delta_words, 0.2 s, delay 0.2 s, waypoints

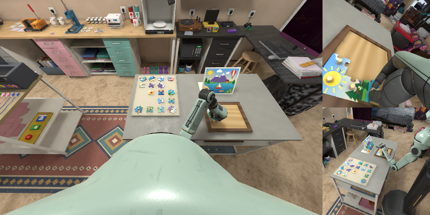R 381 705 370, 3 100 0, 96 -2 -27, 0, tips 20 45 148, 21 70 150, 8 54 76, -14 52 67. Base. Head 0 57. Camera 755, -1 84 54, 100 1 0

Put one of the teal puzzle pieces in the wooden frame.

R left 1 ccw 1 tipright 1 open 1t501510497i501490497m500500500r500499501 B500500500
